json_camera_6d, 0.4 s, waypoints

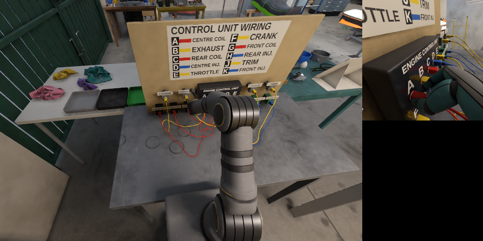R 136 -116 855, -15 -16 98, 98 -15 13, 3, tips 13 29 104, 13 51 105, 5 38 52. Base. Head -8 49. Camera 707, 0 -66 -75
{"arm": {"position": [0.136, -0.116, 0.855], "rotation": [-0.122, -0.976, -0.179, 0.981, -0.147, 0.128], "gripper": 0.003, "thumb": [0.013, 0.029, 0.104], "index": [0.013, 0.051, 0.105], "middle": [0.005, 0.038, 0.052]}, "base": [0.000, 0.000, 0.000], "head": [-0.141, 0.855]}

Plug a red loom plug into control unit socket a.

{"arm": {"position": [0.135, -0.116, 0.855], "rotation": [-0.123, -0.976, -0.180, 0.980, -0.148, 0.132], "gripper": 0.009, "thumb": [0.011, 0.023, 0.105], "index": [0.014, 0.056, 0.105], "middle": [0.005, 0.038, 0.053]}, "base": [0.000, 0.000, 0.000], "head": [-0.142, 0.855]}
